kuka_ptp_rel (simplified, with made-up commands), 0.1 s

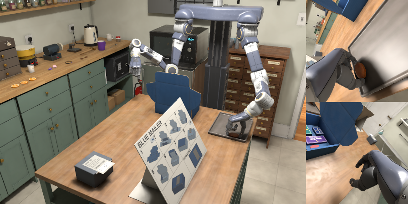R joints 20 28 37 102 34 -116 -68, 421 -376 1049, 15 9 -99, 84 51 17, 22, tips 15 21 125, 15 73 125, 6 43 74, -10 40 66, -21 39 60. L joints 37 45 -34 46 63 -83 -111, 573 290 901, 26 1 -97, -2 100 0, 30, tips 15 -17 124, 15 -79 126, 7 -44 71, -10 -40 63, -21 -39 58. Torso joints 707. Base. Camera 1801 470 1685, -79 -42 -45, -47 88 -2

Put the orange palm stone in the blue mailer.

R: PTP_REL {A1 0.01, A2 -0.11, A3 0.05, A4 0.00, A5 0.06, A6 0.06, A7 -0.09}
L: PTP_REL {A1 1.16, A2 -0.39, A3 -0.67, A4 4.59, A5 -0.02, A6 -1.83, A7 3.61}
L: GRIP(14.7)
L: SET_thumb({thumb_x -0.1, thumb_y -1.4, thumb_z -0.5})
L: SET_index({index_x 0.0, index_y 1.3, index_z -0.5})
L: SET_middle({middle_x 0.0, middle_y 0.0, middle_z -1.2})
L: SET_ring({ring_x 0.0, ring_y 0.0, ring_z -1.1})
